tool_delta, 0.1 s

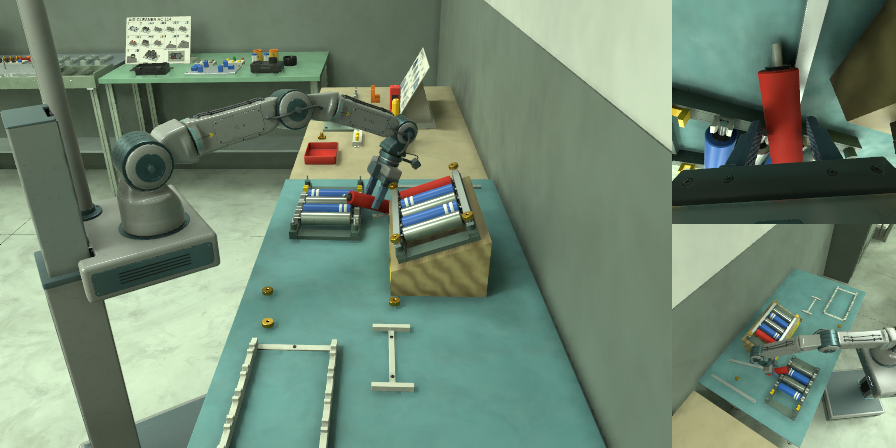R 83 736 1575, -39 91 -13, 38 3 -92, 52. Base. Camera 1637, -1 46 89, 100 3 0

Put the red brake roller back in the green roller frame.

R500500500500500500478 B500500500
